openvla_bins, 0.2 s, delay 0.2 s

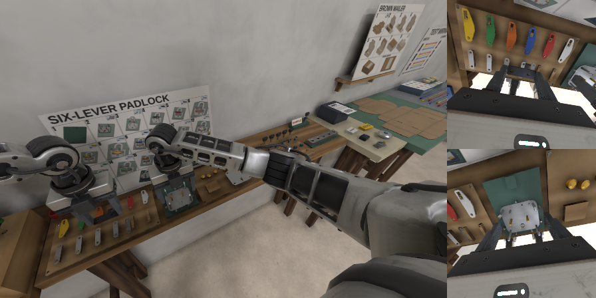R -144 137 531, 0 77 64, 88 -30 36, 88. L -313 172 443, 0 77 64, 88 -30 37, 57. Base. Camera 487, 0 -77 -64

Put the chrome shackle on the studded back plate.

138 120 131 128 182 173 203 128 128 128 128 128 128 119 128 128 128
